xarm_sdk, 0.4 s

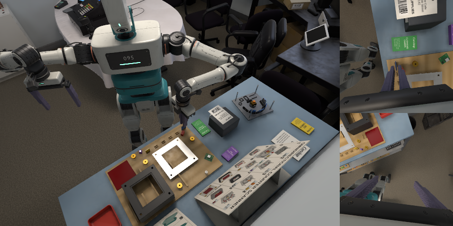R 330 -304 306, 0 0 -100, -1 -100 0, 128. L 334 231 71, 0 0 -100, 86 51 0, 13. Base. Camera 947 166 930, -63 0 -78, 9 99 -7
right.set_servo_cartesian([329.6, -304.1, 306.4, 179.8, -0.1, -0.5])
right.set_gripper_position(850)
left.set_servo_cartesian([334.3, 230.9, 70.6, 180.0, 0.0, 120.5])
left.set_gripper_position(86)
base.move(0.0, 0.0, 0.0)

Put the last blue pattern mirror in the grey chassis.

right.set_servo_cartesian([329.6, -304.2, 306.3, 179.8, -0.1, -0.5])
left.set_servo_cartesian([334.7, 230.8, 63.8, 179.9, 0.2, 120.5])
base.move(0.0, -0.1, 0.0)
